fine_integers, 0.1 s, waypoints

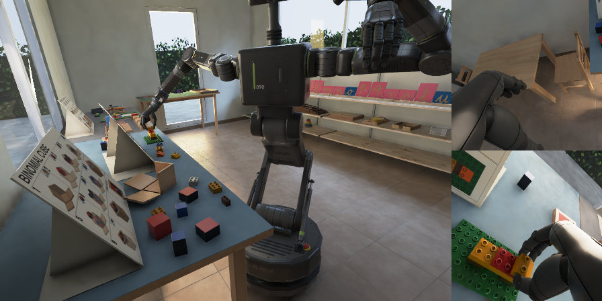R 45 -785 809, 1 0 -100, 80 -59 1, 25, tips 16 26 124, 24 66 125, 6 67 125, -10 43 56, -22 42 51. L 375 340 1128, 0 0 -100, -100 0 0, 96, tips 15 12 123, 21 -106 124, 4 -106 125, -13 -107 122, -28 -104 102. Base. Camera 1079 309 1146, -82 -45 -34, -46 89 -6
4460,-78465,80889,28025,14138,200,2522,1555,2631,12417,2371,6649,12515,558,6658,12495,-1040,4335,5560,-2196,4195,5052,37509,34041,112830,-22192,22172,-24,9600,1504,1200,12308,2111,-10567,12423,402,-10621,12530,-1255,-10690,12154,-2815,-10438,10222,0,0,0

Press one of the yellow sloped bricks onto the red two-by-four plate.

4360,-78289,79950,28030,14160,186,1103,1912,6187,10904,2110,4663,11820,538,4918,11699,-1063,4367,5539,-2155,4191,5049,37430,34180,112832,-22221,22218,14,9600,1502,1197,12309,2112,-10565,12424,402,-10618,12530,-1256,-10691,12154,-2815,-10435,10223,8,1,-3
